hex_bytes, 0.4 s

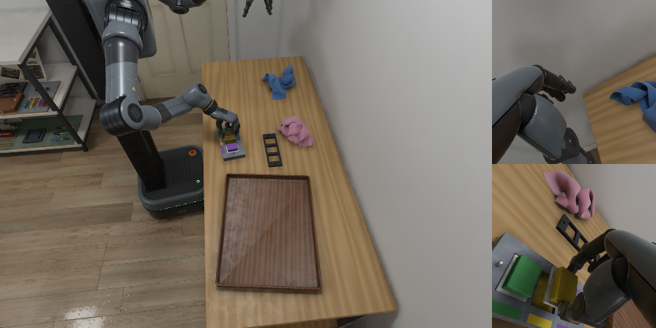R -75 886 797, 6 96 -27, 100 -6 2, 23, tips 15 19 124, 26 71 125, 6 45 63, -14 42 57. L 46 642 1319, 0 100 0, -97 0 -25, 96, tips 17 13 122, 29 -106 123, 6 -107 125, -18 -107 121. Base. Camera 953, -1 81 59, 100 1 0

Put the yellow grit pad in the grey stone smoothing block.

8307FB89D7F1819835EAF800800800800800800800800800800800800800800800800800800000800800800800800800800800800800800800800800800
